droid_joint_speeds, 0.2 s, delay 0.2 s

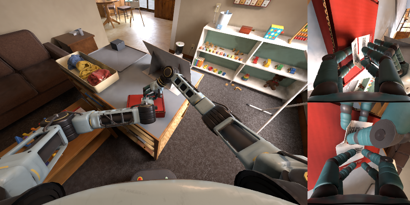R joints 52 9 -43 62 72 -81 -63, 558 19 912, -5 62 -79, -6 78 62, 11, tips 19 -13 131, 19 14 131, -19 14 131, -19 -14 131. L joints 57 22 -85 111 13 -90 -95, 493 13 918, 71 0 -71, 71 0 71, 16, tips 18 14 131, 19 -19 132, -19 -14 131, -19 13 131. Torso joints 722. Base. Head -3 53. Camera 129 -4 1418, 60 -3 -80, -5 -100 0

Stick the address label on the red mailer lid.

[0.00, 0.00, 0.00, 0.00, 0.00, 0.00, 0.00, 0.86, 0.000, 0.000, 0.000, 0.000, 0.000, 0.000, 0.000, 0.000, 0.000, 0.000, 0.000, 0.000, 0.01, 0.00, 0.02, 0.12, 0.02, -0.13, 0.02, 0.87, 0.000, 0.000, 0.000, 0.000, 0.007, -0.003, 0.000, 0.000, 0.000, 0.000, 0.000, 0.000, 0.000, 0.000, 0.000, 0.00, 0.00, 0.00]
